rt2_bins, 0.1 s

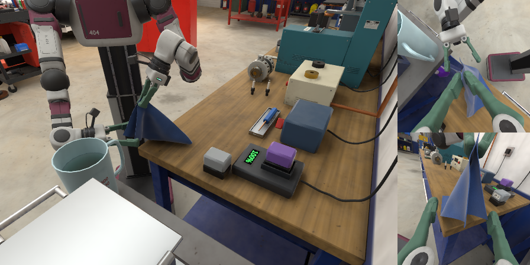R 448 60 969, -22 96 -19, 97 23 0, 100. L 426 111 1074, 13 -51 -85, -98 -18 -4, 2. Camera 1132 157 1453, -79 16 -59, 20 98 0

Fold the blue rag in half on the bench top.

0 128 128 128 128 128 128 1 128 128 128 128 128 128 255
